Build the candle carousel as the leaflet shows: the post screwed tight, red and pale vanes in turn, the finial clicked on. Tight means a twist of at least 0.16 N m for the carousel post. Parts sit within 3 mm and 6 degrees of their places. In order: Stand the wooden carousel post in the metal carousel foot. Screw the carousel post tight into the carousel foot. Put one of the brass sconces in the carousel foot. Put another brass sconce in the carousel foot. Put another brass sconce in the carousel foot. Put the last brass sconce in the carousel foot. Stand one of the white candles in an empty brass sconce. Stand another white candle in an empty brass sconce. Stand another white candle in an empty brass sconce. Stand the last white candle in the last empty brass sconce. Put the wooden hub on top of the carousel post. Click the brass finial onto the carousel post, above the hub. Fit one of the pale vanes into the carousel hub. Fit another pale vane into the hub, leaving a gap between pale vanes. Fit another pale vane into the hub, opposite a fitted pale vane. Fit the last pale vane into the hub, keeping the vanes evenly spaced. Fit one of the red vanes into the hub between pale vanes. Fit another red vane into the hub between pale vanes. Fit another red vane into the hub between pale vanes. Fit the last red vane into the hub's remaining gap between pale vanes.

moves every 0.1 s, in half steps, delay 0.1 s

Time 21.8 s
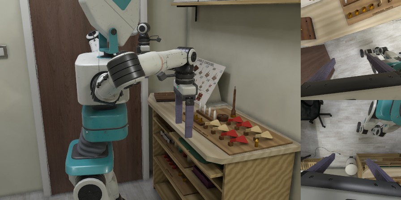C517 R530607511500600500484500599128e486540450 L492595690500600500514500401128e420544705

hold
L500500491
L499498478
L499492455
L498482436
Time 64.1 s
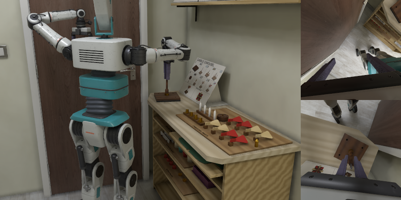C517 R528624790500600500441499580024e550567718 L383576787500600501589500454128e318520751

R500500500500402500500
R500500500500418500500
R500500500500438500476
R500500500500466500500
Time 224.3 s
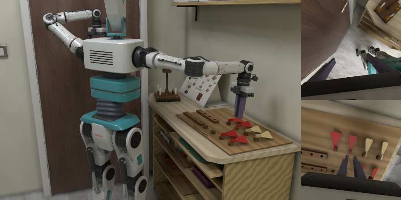C517 R618640627492600498538501408020e552567601 L411576780500600501583500444128e342520753

R531516452
R519514472498502496500
R508508489
hold
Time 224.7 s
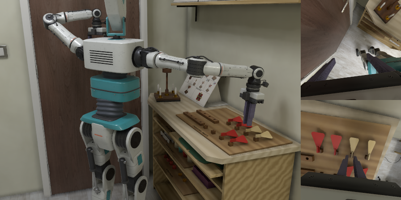C517 R624644615492600498535501406020e555567603 L411576780500600501583500444128e342520753

hold
R501500502
hold
hold
R503502501
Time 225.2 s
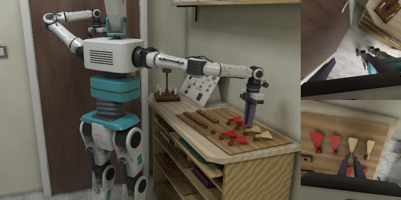C517 R625644615493600497535500406020e555567603 L411576780500600501583500444128e342520753

R504504503499498503500
R505508502
R505512502
R502520499
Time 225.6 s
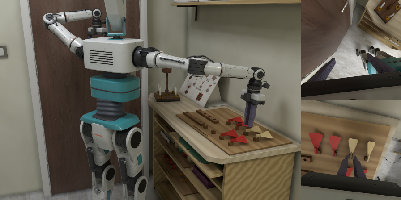C517 R626646615492600497535500406020e557567605 L411576780500600501583500444128e342520753

R499524498
R499522498
R500518500
R500512500
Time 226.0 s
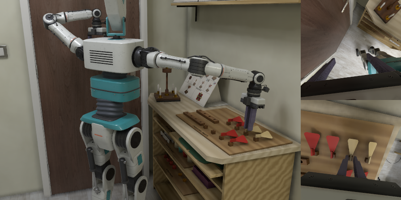C517 R625650615492600497535500406020e557567606 L411576780500600501583500444128e342520753

R500506500
hold
hold
R500500500500500500480
hold
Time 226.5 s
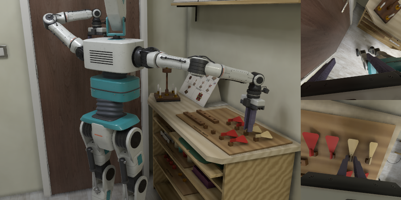C517 R625652615492600497535500406020e557567606 L411576780500600501583500444128e342520753

hold
hold
hold
hold
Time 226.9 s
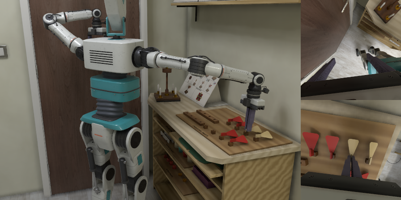C517 R625652615492600497535500406005e557567606 L411576780500600501583500444128e342520753

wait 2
R500484500
R500466500
R499456503
R496452509
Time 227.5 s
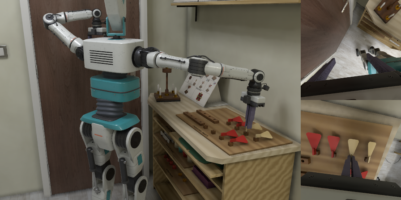C517 R625647615492600497535500407005e557567605 L411576780500600501583500444128e342520753

R482458534499496503500e488504490
R464466564499492503500e484508486
R448470591500480500500
R438472605501464502500
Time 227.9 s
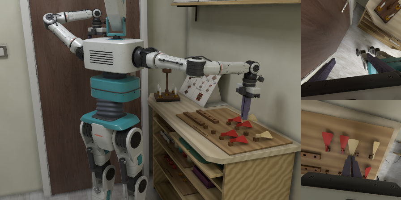C517 R620638625493600496540499408005e554567602 L411576780500600501583501444128e342520753

R432474611502450504500
R431474613502442504500
R431476613502438504500e519502519
R430476612501436506500e528504528
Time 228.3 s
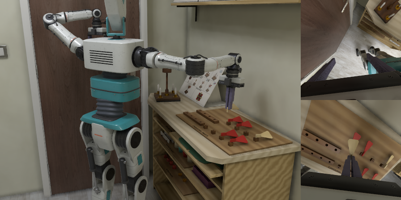C517 R603631653495600493576499435005e554566602 L411576780500600501583500444128e342520753

R431474613503436505500
R429474614503436505500
R425472615502436504500
R426466616502436504500
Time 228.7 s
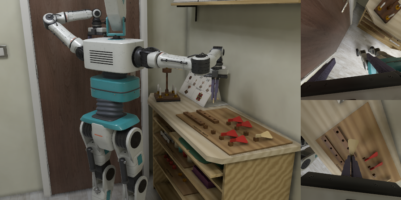C517 R589626674496600491596501472005e560566609 L411576780500600501583501444128e342520753

R428464615502436504500
R433464613503436505500
R435466612503436505500e544476599
R435468612504438503500
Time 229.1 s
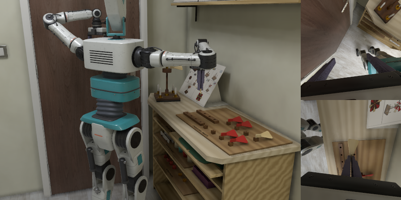C517 R573618700498600491598504521005e571563627 L411576780500600501583501444128e342520753

R433466613504438503500
R433464613504438503500
R435462612505438504500
R435464612505436504500e492468617
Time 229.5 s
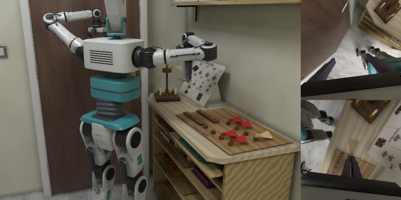C517 R556609727501600492572504569005e577555661 L411576780500600501583501444128e342520753

R432466611505436502500
R432466611505438502500
R434464610506438503500
R434460610506438503500
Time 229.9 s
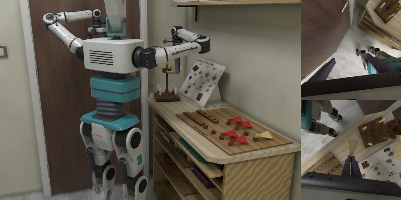C517 R540601751502600496531504595005e571549687 L411576780500600501583501444128e342520753

R435460612505442502500e442462599
R438466610505448502500e432458590
R443476598507464501500e435474578
R452488580504480500500
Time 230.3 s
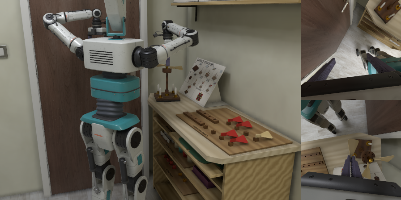C517 R526594774501600499494501600005e556542707 L411576781500600501583501444128e342520753

R468500555504490500500
R481508533
R494508514
hold
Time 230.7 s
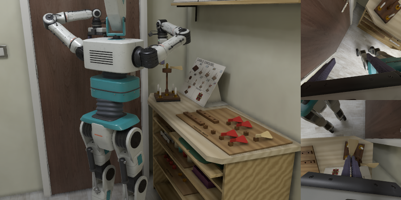C517 R520595782501600500489500599005e550542714 L411576780500600501583500444128e342520753

hold
hold
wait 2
R500502504
R499502512
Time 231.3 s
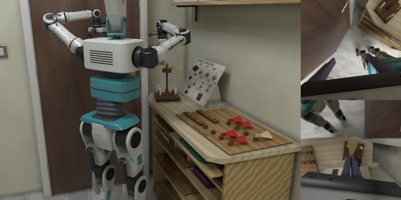C517 R520595783501600501489499599005e549543714 L411576780500600501583500444128e342520753

R497504520
R497506524499498498500
R500510525
R500512521
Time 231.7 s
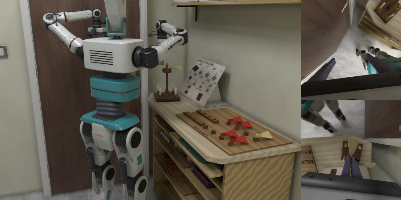C517 R520596787501600500488500599005e546543717 L411576780500600501583500444128e342520753

R499512512
R500510504
R499506503
hold
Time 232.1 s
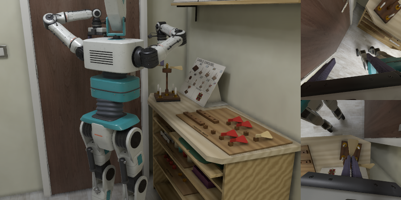C517 R520598789502600500489500599005e544544719 L411576780500600501583500444128e342520753

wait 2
R502500499
hold
R503502501
R501506502
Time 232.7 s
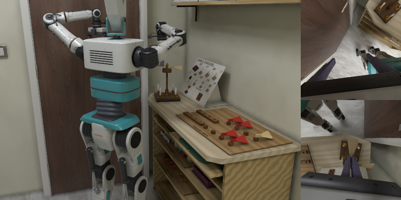C517 R520598789502600500488500599005e544545719 L411576780500600501583500444128e342520753

R500510500
R500510500
R500508500
R500506500
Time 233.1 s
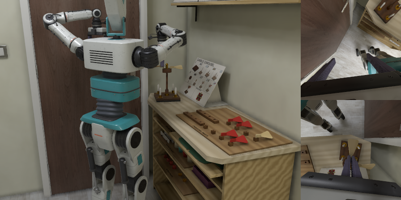C517 R520601790502600500489500599005e544546719 L411576780500600501583500444128e342520753

R500504500
hold
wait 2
R500504500498502501500
R500508500498506501500
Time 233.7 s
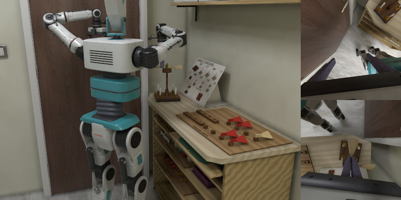C517 R520601790502600500489500599005e544546719 L411576780500600501583500444128e342520753

R501510502500508500500
R501508502500510500500
R501504502500512500500
R500502504500510500500
